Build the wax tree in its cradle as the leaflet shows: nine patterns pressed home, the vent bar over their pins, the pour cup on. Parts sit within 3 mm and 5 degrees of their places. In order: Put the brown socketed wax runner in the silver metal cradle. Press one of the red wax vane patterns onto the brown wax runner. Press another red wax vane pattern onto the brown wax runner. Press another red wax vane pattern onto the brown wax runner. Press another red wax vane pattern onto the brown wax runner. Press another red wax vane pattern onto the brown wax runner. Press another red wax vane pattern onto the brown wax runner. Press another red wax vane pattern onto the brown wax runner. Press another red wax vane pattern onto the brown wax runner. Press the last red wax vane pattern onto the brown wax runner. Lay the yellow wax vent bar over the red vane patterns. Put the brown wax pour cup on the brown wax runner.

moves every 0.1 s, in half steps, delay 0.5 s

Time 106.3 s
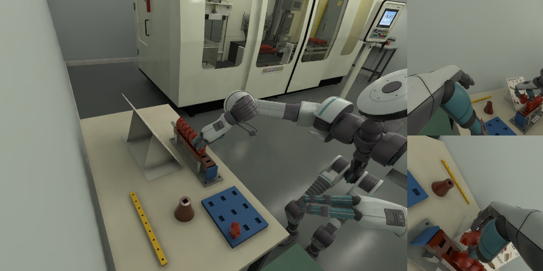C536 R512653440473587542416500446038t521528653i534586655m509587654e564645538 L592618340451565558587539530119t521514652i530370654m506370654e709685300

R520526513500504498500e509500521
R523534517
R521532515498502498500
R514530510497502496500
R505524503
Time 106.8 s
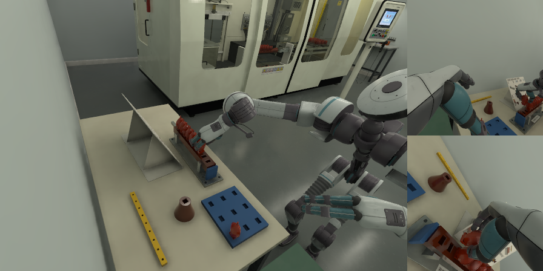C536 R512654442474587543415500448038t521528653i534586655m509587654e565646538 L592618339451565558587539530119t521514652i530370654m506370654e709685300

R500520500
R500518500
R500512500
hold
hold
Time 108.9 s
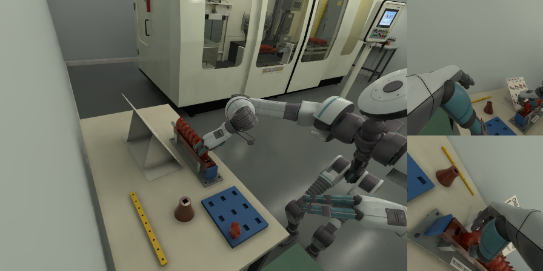C536 R517666445476588542413500451035t519530653i533585654m507586654e568649544 L593618340451565558587539530119t521514652i530370654m506370654e709685300

hold
R500494498
R500496498t502528492i498486497m500487496
R500500498t501510498i499495499m500495499
R500504498t500499500i500501500m500500499
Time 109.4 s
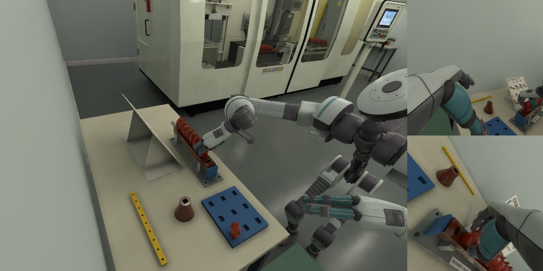C536 R517665445477588542413501450035t521529653i534585654m508586654e568648544 L592618340451565558587539530119t521514652i530370654m506370654e709685300

Rm500501500
Ri500501500
Rt500501500i500501500m500501500
R502498500t500499500i500503500m500503500
R507484491t500494500i500508500m500508500
R509466482m501508500
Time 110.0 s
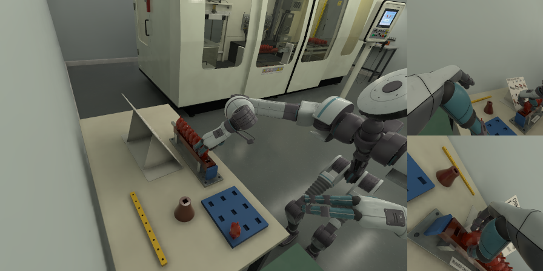C536 R517665445477588542413501450039t521527653i534586654m508586654e568649544 L592618340451565558587539530119t521514652i530370654m506370654e709685300

R515454478t500496500i500504500m501504500e483484470
R516450475500498500500t501500500m501500500e485480470
R517458477500488502500t500501500
R513468478500474502500
R514482476502466500500
R517486467500462500500
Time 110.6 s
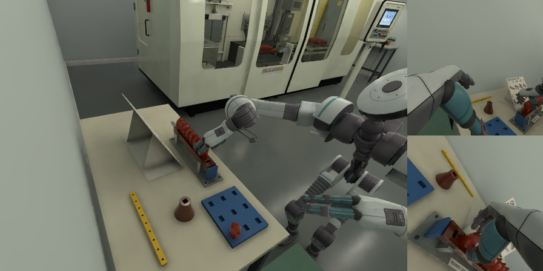C536 R519659442477588542413501450053t521521653i534594654m509595654e566647540 L592618340451565558587539530119t521514652i530370654m506370654e709685300

R520494459500460500500
R521498452500460500500
R522502444498460500500
R523504440498460500500
R525506436500460500500e493504481
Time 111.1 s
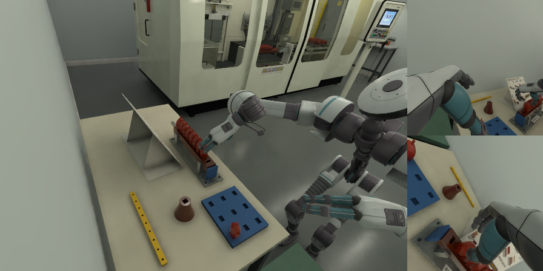C536 R522651435467587536427501432052t521522653i534594654m509594654e565645538 L592618340451565558587539530119t521514652i530370654m506370654e709685301

R526508431500460498500e490504475
R525508427498460498500e490510473
R527508425498460500500
R527506423498460500500
R529508423500460500500
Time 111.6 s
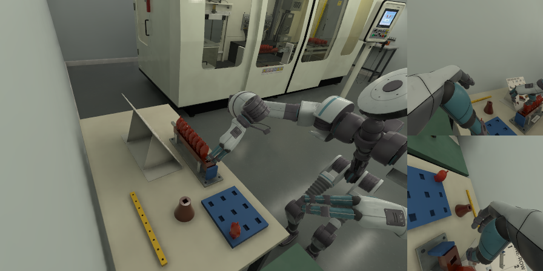C536 R528652419456587523456501410052t521522653i534594654m509594654e564646535 L592618340451565558587539530119t521514652i530370654m506370654e709685301

R527508423500462500500
R528510421498460500500
R528512419498460500500e490510451
R528514421500460500500
R526520421500460500500
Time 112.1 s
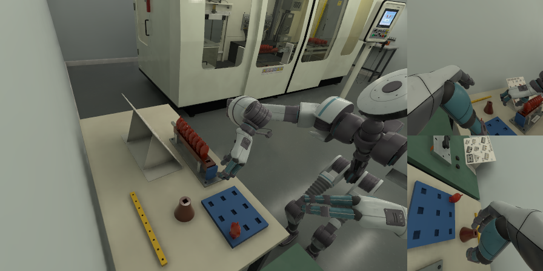C536 R535653399451587506490501400052t521522653i534594654m509594654e561649525 L592618340451565558587539530119t521514652i530370654m506370654e709685300

R528530421498460500500
R527542425498462500500
R524550432500466500500
R518546447500474500500
R513534464498482500500
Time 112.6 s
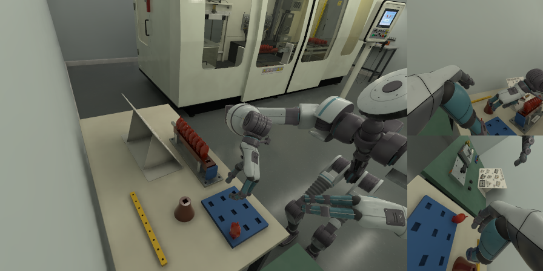C536 R542657377452587488526501403052t521522653i534594654m509594654e558653511 L592618340451565558587539530119t521514652i530370654m506370654e709685300

R507518483
hold
hold
hold
R496520499
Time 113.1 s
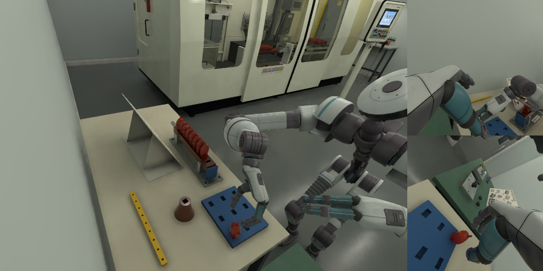C536 R548668361457587475551501414052t521522653i534594654m509594654e558660499 L592618339451565558587539530119t521514652i530370654m506370654e709685300

R493542497500502498500
R491556495500504498500e505518509
R491554495500504500500e505518507
R493546497
R498536498t500502500i499498500m500498500
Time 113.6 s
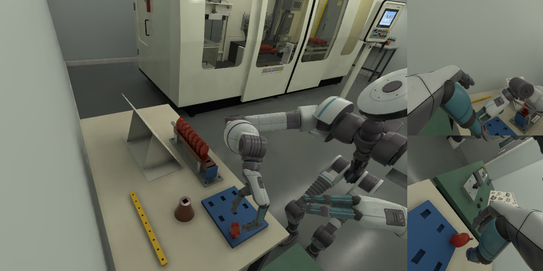C536 R548670360457586474552500414052t521522653i534594654m509594654e559661499 L592618340451565558587539530119t521514652i530370654m506370654e709685300

R498520498t500505500i499495500m500495500
R500508498
R502500498t500504500i500495500m500495500
R502498498t500504500i500495500m500495500
Rt500499500i500495500m500495500
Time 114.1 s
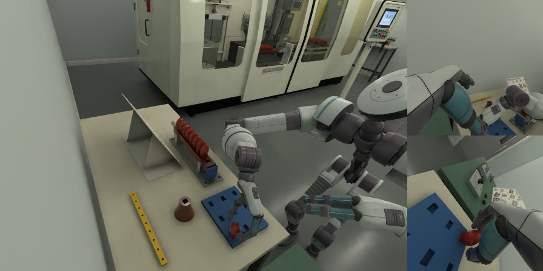C536 R546682359457587475550500413051t521522653i534593654m509594654e560666500 L592618339451565558587539530119t521514652i530370654m506370654e709685300

Rt500503500i500499500m500499500
R500500500t501508498i500499499m500499499
Rt501514497i500497499m500498498
R500498500t501512498m500496498
R500488500i499493499m500493498
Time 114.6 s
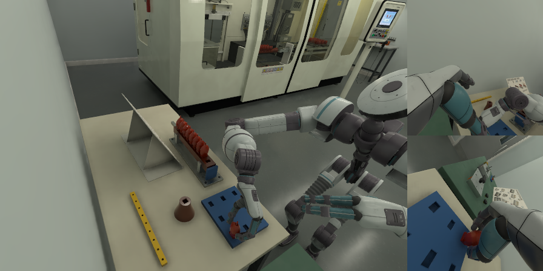C536 R547683359457587475550500413041t521526654i534587655m509587655e560667500 L592618339451565558587539530119t521514652i530370654m506370654e709685300

R502474500500502500500
R502460500500504500500
R500450502500508500500t500511498m500495499
R499430506500514500500
R496410513500522500500
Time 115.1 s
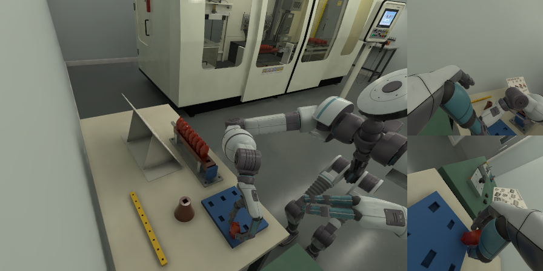C536 R546682359457587475550500413039t522529653i534588655m509588654e560666500 L592618340451565558587539530119t521514652i530370654m506370654e709685300

R493398521500528500500e487442496
R490398530500532500500e488438500
R484402541500534500500
R481412549500536500500
R477422558500538500500
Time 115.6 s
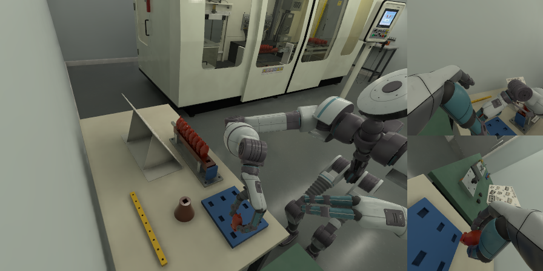C536 R546667360454587480540500409038t521528653i534587655m509587654e558659497 L592618340451565559587539530119t521514652i530370654m506370654e709685300

R475434560500538500500
R475448562502538500500
R473462565502540500500
R472474567500540502500e501472534
R472484567500538502500
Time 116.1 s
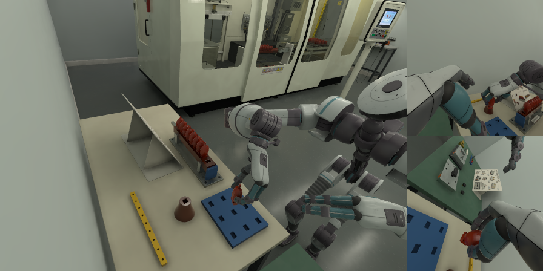C536 R541643372451587495510500401038t521528653i534587655m509587654e556645500 L592618339451565559587539530119t521514652i530370654m506370654e709685300

R470494567502538500500
R472504567502538500500
R470516567502538500500
R470526569502538500500t502511498
R468534572502538500500
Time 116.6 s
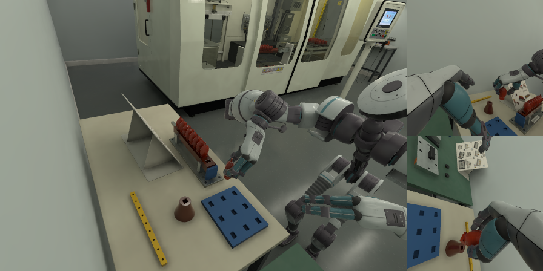C536 R534633390452587512475500403038t521528653i534587655m509587654e556638508 L592618339451565559587539530119t521514652i530370654m506370654e709685300

R468540572500538502500e511506543
R468546572500538502500e511508547
R468552572502538500500e512514541
R468554572502538500500e512518541
R468550568502534500500e512514541
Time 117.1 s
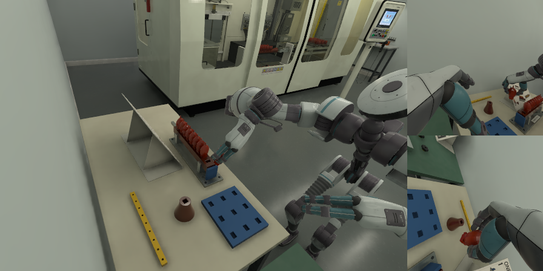C536 R527637409459587528444500417038t522528653i534587655m509587654e558639517 L592618339451565559587539530119t521514652i530370654m506370654e709685300

R476542554502526500500
R483526537500518500500
R493512519
hold
R500500500
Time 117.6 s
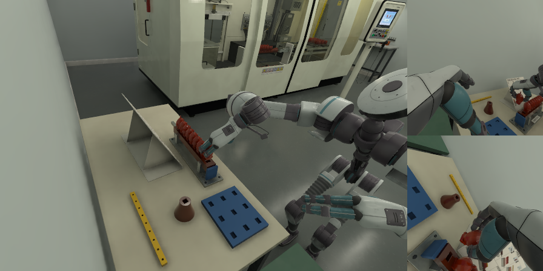C536 R519650428471587540419500441038t522528653i534587655m509587654e561642529 L592618340451565558587539530119t521514652i530370654m506370654e709685300

hold
R502504500
R509514507500502500500
R518524513500504498500
R521532517
R519534515498502498500
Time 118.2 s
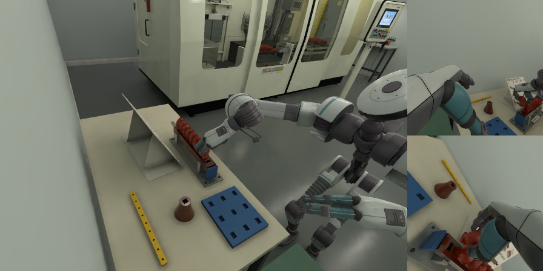C536 R517654434474587542415500447038t522528653i534587655m509587654e562644532 L592618339451565558587539530119t521514652i530370654m506370654e709685300

R512530510
R505524503
R502522500
R500518500
R500510500
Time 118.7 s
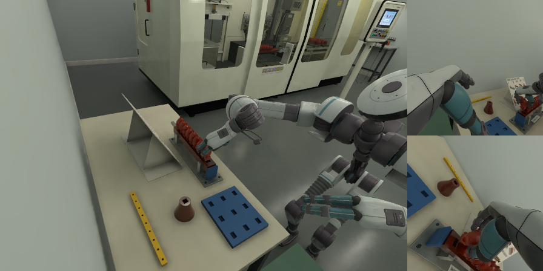C536 R521659436475587543414501449038t522528653i534587655m509587654e564646536 L592618340451565559587539530119t521514652i530370654m506370654e709685300

hold
hold
hold
R498510500t503520495i499490497m499491497
R498514500t504533490i498483495m499485494
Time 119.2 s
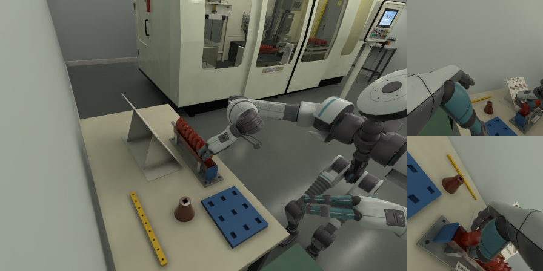C536 R522665437476587542414500449038t521528653i534587655m509587654e565648537 L592618340451565558587539530119t521514652i530370654m506370654e709685300

R498518500t505537488i498482495m499483494
R498522500t506537488i498482495m500483494
R498524500502500498500
R498526500t505537488
hold
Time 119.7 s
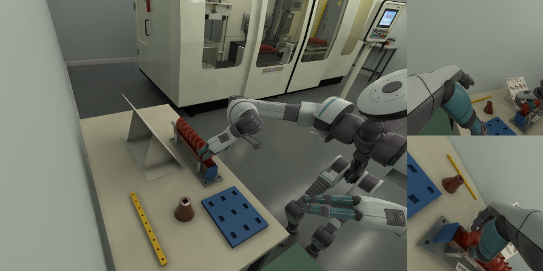C536 R522665437475587542414500449037t520529653i534586654m509586654e565648538 L593618340451565558587539530119t521514652i530370654m506370654e709685300

hold
R496516501e503498506
R496506501e501490504
R498498500e500494502
R498492500e498496498
R498492500
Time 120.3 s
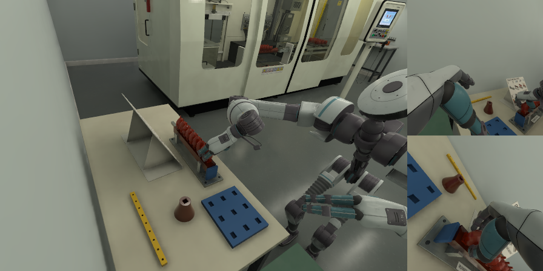C536 R522666437475587542413499450036t519530653i534586654m508586653e565649537 L593618340451565558587539530119t521514652i530370654m506370654e709685300

hold
hold
hold
R500498500t502529492i498487497m499487496
R500502500t501510498i499495499m500495499
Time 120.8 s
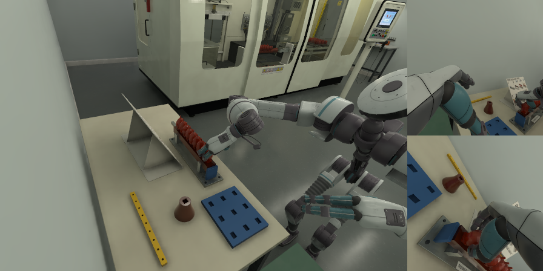C536 R522665437476587542414501450036t521529653i534585654m509586654e565647537 L592618340451565558587539530119t521514652i530370654m506370654e709685300

Rt500499500i500501500m500501500
hold
Ri500501500m500501500
R500500498t500500499i500501500m500501500
R505486491t500498500i500503500m500503500
